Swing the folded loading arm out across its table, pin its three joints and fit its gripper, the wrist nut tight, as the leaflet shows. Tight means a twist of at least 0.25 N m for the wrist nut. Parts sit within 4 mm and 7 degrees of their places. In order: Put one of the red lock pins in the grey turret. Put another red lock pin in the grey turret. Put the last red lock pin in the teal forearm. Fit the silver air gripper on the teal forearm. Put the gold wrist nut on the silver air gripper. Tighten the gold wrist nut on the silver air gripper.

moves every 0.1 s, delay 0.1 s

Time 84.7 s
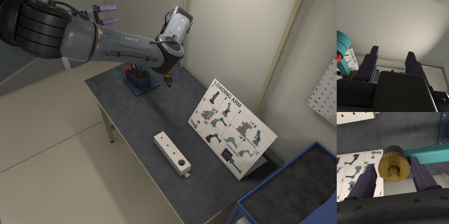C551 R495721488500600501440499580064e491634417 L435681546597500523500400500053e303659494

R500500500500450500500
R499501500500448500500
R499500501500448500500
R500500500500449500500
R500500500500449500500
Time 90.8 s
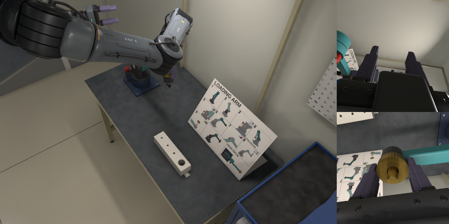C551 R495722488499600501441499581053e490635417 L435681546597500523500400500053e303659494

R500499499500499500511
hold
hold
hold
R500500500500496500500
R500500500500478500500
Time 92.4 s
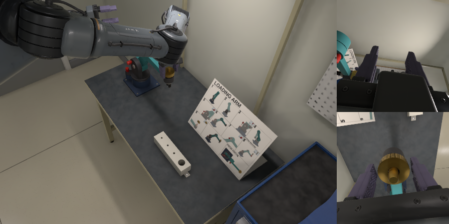C551 R495722488499600500427499431064e494626420 L435681546597500523500400500053e303659494

R501500500500449500500
R500500500500448500500
R500499500500448500500
R500500500500449500500
R500500499500449500500
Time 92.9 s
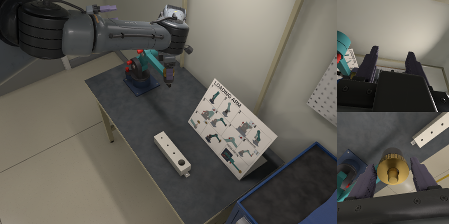C551 R495722488500600499517499401064e495621423 L435681546597500523500400500053e303659494

R500500500500449500500
R500500500500449500500e502486505
R500500500500448501500
R500500500500448500500
R500500500500449500500
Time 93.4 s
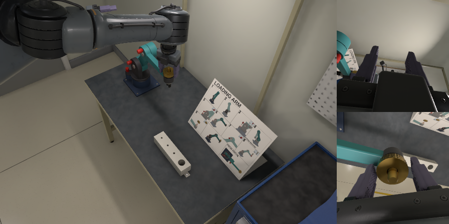C551 R495722488500600499591499459064e496614425 L435681546597500523500400500053e303659494

R500500500500449500500
R501500500500449500500
R501500500500452500500
R500500500500470501500
hold
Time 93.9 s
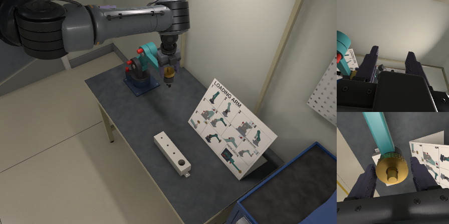C551 R495722488501600500586499552064e497608428 L435681546597500523500400500053e303659494

R500500500500499500500
R500500500500501500460
R500500500500500500460
R500500500500500500460
hold
R501499501500500500460
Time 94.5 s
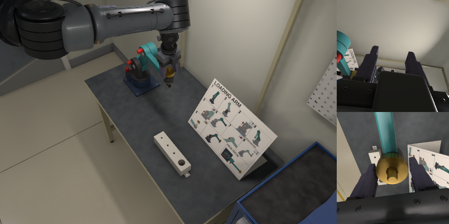C551 R495722488500600500581500559053e497608428 L435681546597500523500400500053e303659494

R501499501500500500490
R500499501500504499490
R500499501500522500490
R500499501501541500500
R500499501501550500500
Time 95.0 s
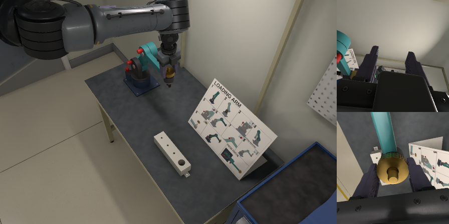C551 R495722487501600499588500547053e497609428 L435681546597500523500400500053e303659494

R500499501500552499500
R501499501500552499500
R501499501500551499500
R501499501500551499500
R501499501500551499500
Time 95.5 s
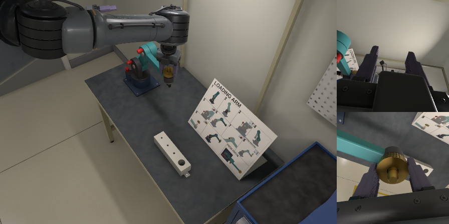C551 R494722487500600499589500454053e496616424 L435681546597500523500400500053e303659494

R501499501500552499500e499507497
R502499501500552499500
R502499501500551500500
R502499501500551500500
R502499500500552500500
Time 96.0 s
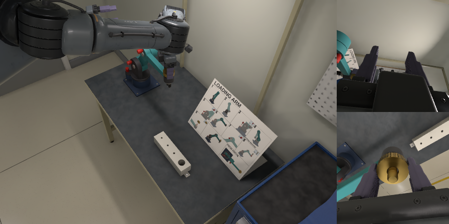C551 R494722488499600500512500401053e495621422 L435681546597500523500400500053e303659494

R502499500500552500500
R502499500500551499500
R502499500499551499500
R502499500500552500500
R502499500500552500500
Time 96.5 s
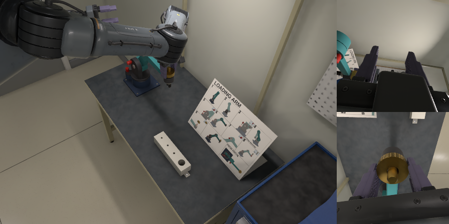C551 R494722488499600500424499435053e493627420 L435681546597500523500400500053e303659494

R502499499500551500500
R502499499500551500500
R502499499500552500500e498506497
R501499499499552500500
R501499499499551500500
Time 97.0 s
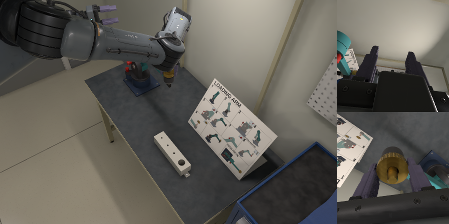C551 R495722488499600501404499528053e492632418 L435681546597500523500400500053e303659494

R501499499500548499500
R501499499500529499500
R501499499499510500500
hold
hold
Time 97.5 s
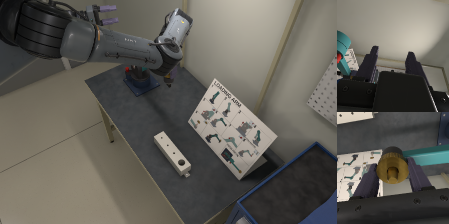C551 R495722488500600501441499581053e490635417 L435681546597500523500400500053e303659494

R501499499500499500512
hold
hold
R500499500
R499500500500496500500
R499500500500478500500
